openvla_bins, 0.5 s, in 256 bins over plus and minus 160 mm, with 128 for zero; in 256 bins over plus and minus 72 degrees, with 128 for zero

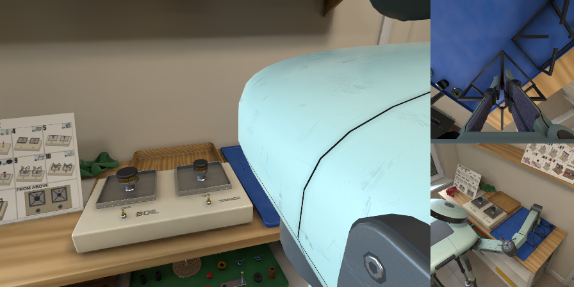R 383 -21 818, 3 92 39, 54 -34 77, 6. Base. Camera 443, -4 -92 -39

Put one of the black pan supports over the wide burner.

126 106 118 128 128 128 0 128 128 128
